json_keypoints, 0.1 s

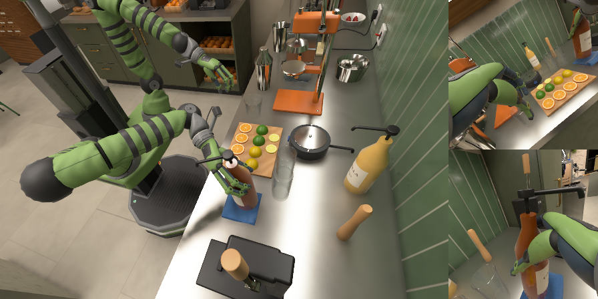R 716 -246 180, 77 -2 -64, 18 -96 23, 63, tips 15 2 149, 22 76 144, 5 84 145. L 508 150 172, 41 -11 -91, -87 24 -42, 37, tips 15 -15 147, 23 -67 143, 6 -67 144. Camera 828 -546 707, -30 56 -77, 94 32 -14
{"right": {"points": [624.3, -244.0, 256.8, 708.9, -206.1, 170.0, 723.5, -285.5, 189.3], "thumb": [14.6, 1.9, 148.9], "index": [22.1, 76.3, 143.8], "middle": [5.4, 83.6, 144.7]}, "left": {"points": [459.4, 163.6, 281.2, 483.5, 157.3, 160.3, 533.4, 143.6, 184.5], "thumb": [15.2, -14.5, 146.5], "index": [23.1, -66.6, 143.5], "middle": [5.9, -66.8, 143.6]}}

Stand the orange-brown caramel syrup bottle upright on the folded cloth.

{"right": {"points": [625.4, -243.0, 258.8, 708.6, -214.0, 170.5, 721.2, -279.0, 187.4], "thumb": [17.2, 20.3, 150.5], "index": [20.7, 55.6, 138.4], "middle": [5.6, 73.7, 142.2]}, "left": {"points": [459.3, 163.6, 281.2, 483.2, 157.3, 160.3, 533.3, 143.5, 184.6], "thumb": [15.3, -14.4, 146.5], "index": [23.0, -66.7, 143.4], "middle": [5.9, -66.9, 143.6]}}
